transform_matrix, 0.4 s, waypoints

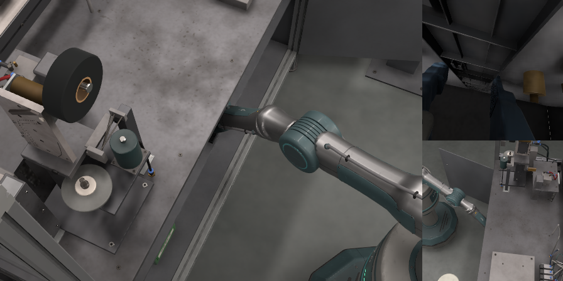R 851 -232 472, 77 2 -64, 0 100 4, 79. Camera 329 428 1968, 22 -39 -89, -90 -43 -3
matrix: -0.640 0.004 0.768 0.851 0.032 0.999 0.021 -0.232 -0.768 0.038 -0.640 0.472; gripper: 0.079

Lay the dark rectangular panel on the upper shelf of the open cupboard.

matrix: -0.641 0.004 0.768 0.851 0.032 0.999 0.022 -0.232 -0.767 0.039 -0.640 0.469; gripper: 0.090
